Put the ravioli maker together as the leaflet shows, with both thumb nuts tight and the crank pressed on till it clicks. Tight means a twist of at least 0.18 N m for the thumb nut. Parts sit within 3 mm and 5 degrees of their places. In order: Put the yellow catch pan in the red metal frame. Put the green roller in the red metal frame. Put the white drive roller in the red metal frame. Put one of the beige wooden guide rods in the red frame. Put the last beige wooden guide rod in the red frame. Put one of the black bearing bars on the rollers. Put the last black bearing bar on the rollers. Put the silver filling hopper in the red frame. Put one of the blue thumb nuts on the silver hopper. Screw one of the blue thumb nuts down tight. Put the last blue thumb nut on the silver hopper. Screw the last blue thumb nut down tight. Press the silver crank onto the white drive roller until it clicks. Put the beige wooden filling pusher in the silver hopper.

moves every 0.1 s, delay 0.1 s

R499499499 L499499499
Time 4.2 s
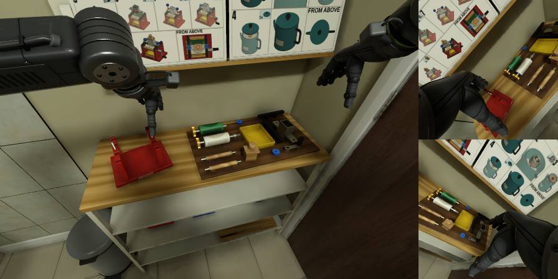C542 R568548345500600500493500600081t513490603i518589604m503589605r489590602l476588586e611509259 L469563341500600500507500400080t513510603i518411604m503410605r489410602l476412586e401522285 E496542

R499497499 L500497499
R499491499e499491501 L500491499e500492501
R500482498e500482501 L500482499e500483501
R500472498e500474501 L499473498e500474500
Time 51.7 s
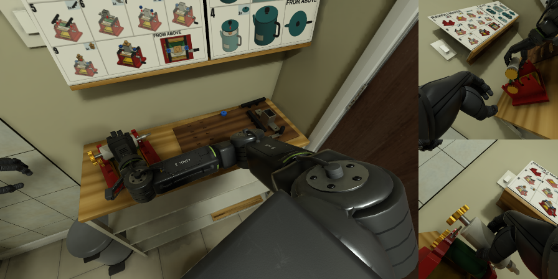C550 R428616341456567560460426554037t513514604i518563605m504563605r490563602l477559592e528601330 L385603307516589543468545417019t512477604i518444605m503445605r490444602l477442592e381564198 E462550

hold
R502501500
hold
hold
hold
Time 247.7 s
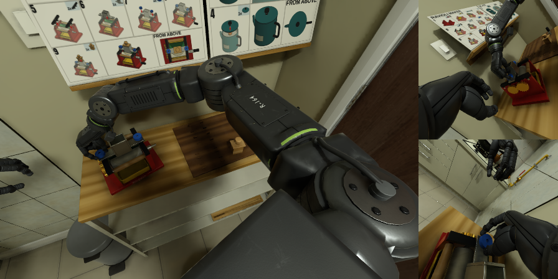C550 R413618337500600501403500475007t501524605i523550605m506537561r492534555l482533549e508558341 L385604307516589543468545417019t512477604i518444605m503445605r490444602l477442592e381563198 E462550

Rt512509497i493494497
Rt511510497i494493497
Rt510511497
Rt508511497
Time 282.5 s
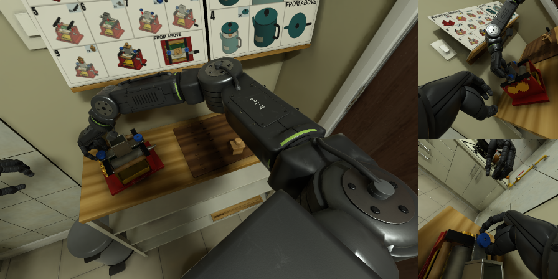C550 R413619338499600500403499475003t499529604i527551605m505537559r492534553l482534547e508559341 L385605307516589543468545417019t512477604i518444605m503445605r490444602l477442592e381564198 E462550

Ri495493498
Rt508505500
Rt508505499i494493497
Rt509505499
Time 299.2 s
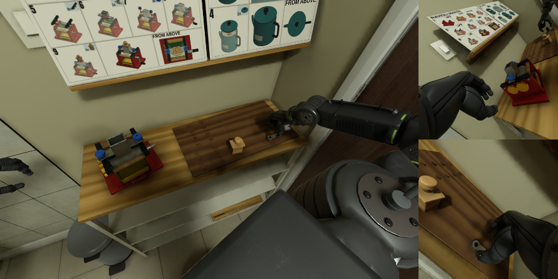C550 R563635378500600500458500591027t513512604i513566605m505536562r491534555l482533550e610561299 L384603307516589542468545417019t512477604i518444605m503445605r490444602l477442592e380563198 E462550

R500523499t500506499i500495499m500500501r500501500e493494516
R501517498t499499500i499502500m500500501r500500501e494494514
R500510498
hold
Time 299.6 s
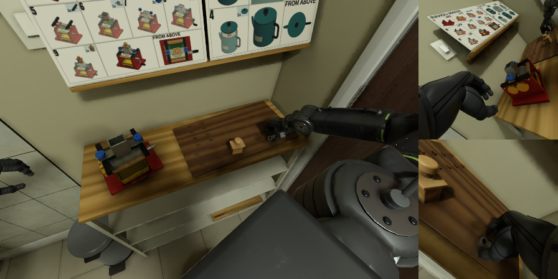C550 R563645378500600499459500591018t513518604i513561605m505536563r491534556l482533550e607560305 L384604307516589542468545417019t512477604i518444605m503445605r490444602l477442592e380564198 E462550

hold
hold
Rt500502500i500498500
Rt500504500i500496500
Rt500504500
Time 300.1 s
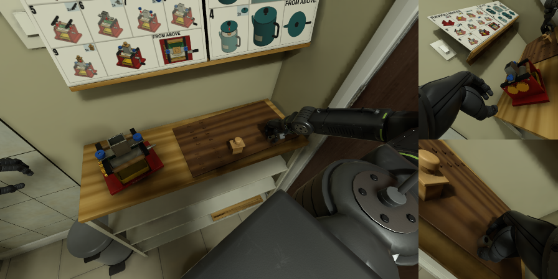C550 R563645378500600499459500591017t512518604i512560605m505536563r491534556l482533550e607560305 L384604307516589542468545417019t512477604i518444605m503445605r490444602l477442592e380563198 E462550

Rt500504500i500496500
Rt500503500i500496500
Rt500503500i500496500
Rt500503500i500496500
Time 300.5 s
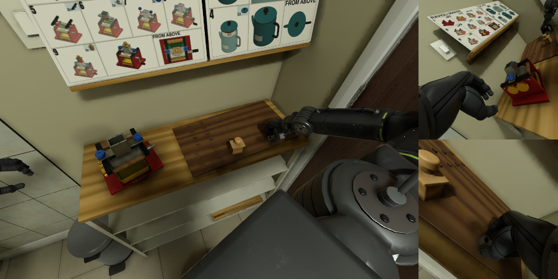C550 R563645378500600499459500591011t512522604i513556605m505536563r491534556l482533550e607560305 L384604307516589542468545417019t512477604i518444605m503445605r490444602l477442592e380564198 E462550

Rt500503500i500496500
Rt500503500i500496500
Rt500499500i500499500
Rt501504499i501495499m500500498r500500498l500500499
Rm500500497l500500498
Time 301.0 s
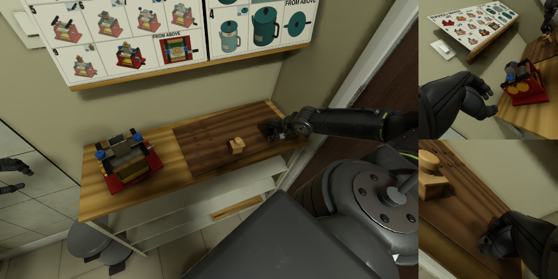C550 R563645378500600500459500591009t512524604i513553606m505536563r491534556l482533550e607560305 L384604307516589542468545417019t512477604i518444605m503445605r490444602l477442592e380564198 E462550

Rt501506499r500500497
Rm500500497l500500498
Rt500505499r500500498l500500498
R500498499i500495499m500500498r500501498e499496503
R500495499e500494501
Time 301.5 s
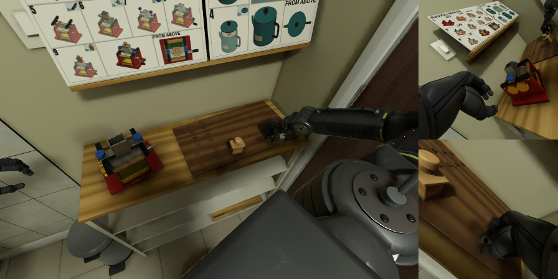C550 R563645378500600500459500591007t513525604i513553605m506537559r491533553l482533547e607560305 L384604307516589542468545417019t512477604i518444605m503445605r490444602l477442592e380564198 E462550

R500492499
R501488499
R500486499
R500485498
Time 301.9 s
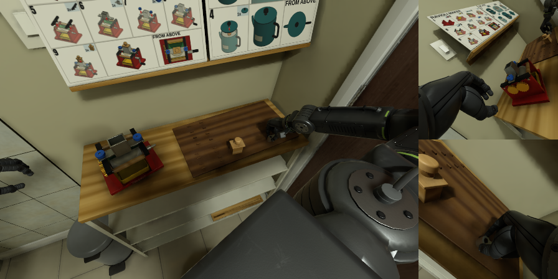C550 R563643378500600500459500591007t512525604i513553606m506537558r492534551l482533546e607558305 L384604307516589542468545417019t512477604i518444605m503445605r490444602l477442592e380564198 E462550

R499485499
R499486499
R499487499
R499489499
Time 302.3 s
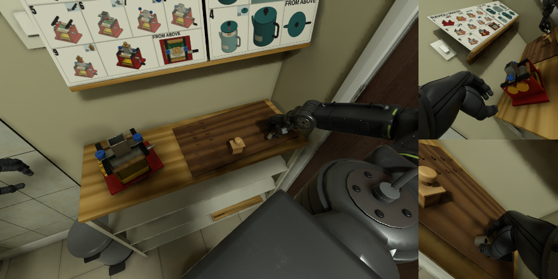C550 R563638378500600500459500591007t512525604i513553606m506537558r492534551l482533546e609557302 L384604307516589542468545417019t512477604i518444605m503445605r490444602l477442592e380564198 E462550

R500490499
R501492499
R501493499
R501495499
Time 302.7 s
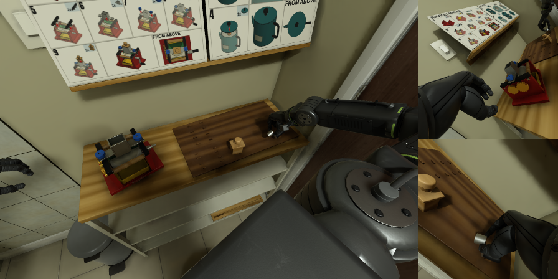C550 R563635378500600500459500591007t512525604i513552606m506537558r492534551l482533546e609557301 L384604307516589542468545417019t512477604i518444605m503445605r490444602l477442592e380564198 E462550

R500496499
hold
hold
hold
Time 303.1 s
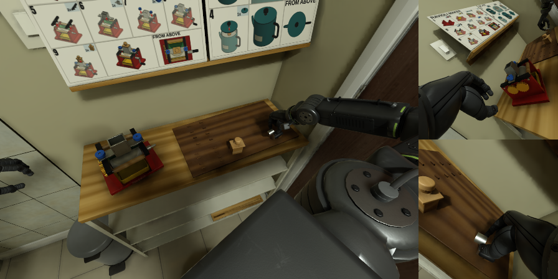C550 R563634378500600499459500591007t512525604i513552606m506537558r492534551l482533546e609557301 L384604307516589542468545417019t512477604i518444605m503445605r490444602l477442592e380564198 E462550

R500485499t501506499i501493498m500500499r500500499l500501499
R497471499t502511497i502489496m500500498r500501498
R488460498500499501500t502512497m500500497l500501498
R476457496500498502500t501513496i502488496r500501498
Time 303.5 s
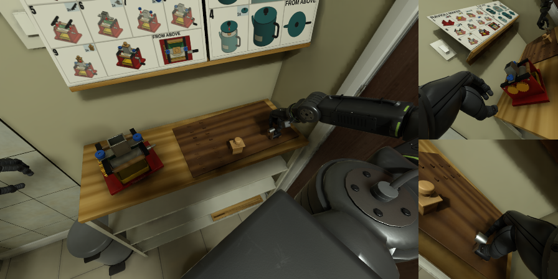C550 R563628378500600500459500591006t513525604i513551605m506537556r492535550l482534545e610556299 L384604307516589542468545417019t512477604i518444605m503445605r490444602l477442592e380564198 E462550

R459463493499497502500m500500498r500501498l500501498e497502507
R446470492499497503500m500501498
R438480491499497503500r500501498
R435487491499497503500
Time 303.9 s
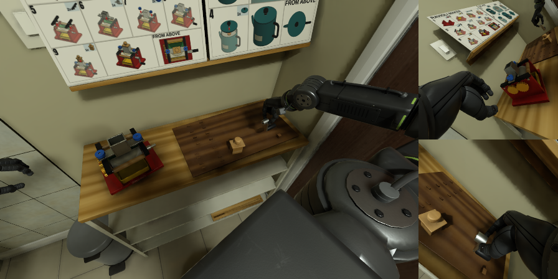C550 R551617377498600499457500590006t513526604i513552605m506537554r492536548l482535543e609556301 L384603307516589542468545417019t512477604i518444605m503445605r490444602l477442592e380563198 E462550

R433494490499496503500
R432498490499496504500
R432501490499496504500
R432503490499496504500
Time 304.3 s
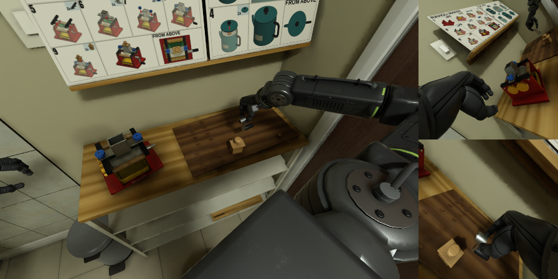C550 R526614373494600497453500588006t513526604i513552605m506538553r492536547l482535543e601555316 L384603307516589542468545417019t512477604i518444605m503445605r490444602l477442592e380563198 E462550

R433505490499496504500
R433506490499496504500e457497543
R433508489499497504500e452497542
R433510489499497504500
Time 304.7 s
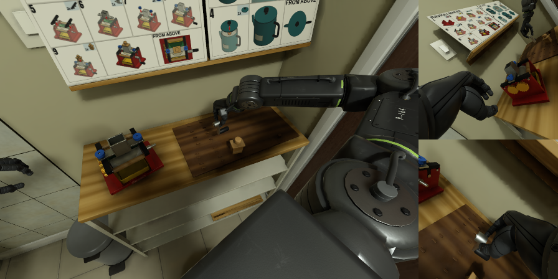C550 R505616371491599495449499586006t513526604i513552605m506538553r492536547l482535543e591555327 L384604307516589542468545417019t512477604i518444605m503445605r490444602l477442592e380563198 E462550

R433512488499496503500
R433512489499496503500
R434513489499496504500
R435514489499497504500e441509522
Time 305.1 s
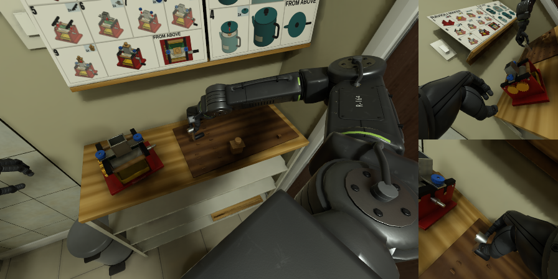C550 R479621367487599493445499584006t513526604i513552605m506538553r492536547l482535543e568557342 L384604307516589542468545417019t512477604i518444605m503445605r490444602l477442592e380564198 E462550

R441515490499497504500e444510516
R449516492500497503500e450509512
R465518494e464512506
R481519497e478513503
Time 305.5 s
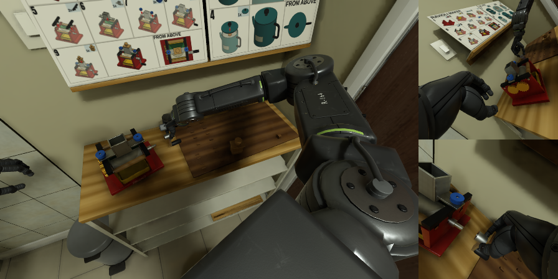C550 R461626364484598491443498582006t513526604i513552605m506538553r492536547l482535543e554559346 L385604307516589542468545417019t512477604i518444605m503445605r490444602l477442592e381564198 E462550

R493514499e489508501
R499509500500500501500e495506500
R500503500
hold
